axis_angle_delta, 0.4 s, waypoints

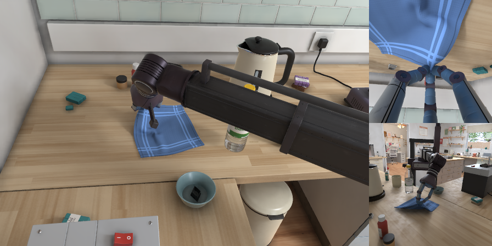R 983 34 78, 47 -38 -79, 83 49 26, 0, tips 0 -7 148, 5 6 148, -5 2 148. Camera 484 544 623, 42 -63 -66, -79 -61 7

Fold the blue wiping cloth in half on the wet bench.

position: -5.0 4.1 -0.9; rotation: 0.20 0.79 0.57 4.6; thumb: 0.0 0.6 -0.3; index: -0.6 -0.7 -0.4; middle: 0.8 -0.4 -0.4
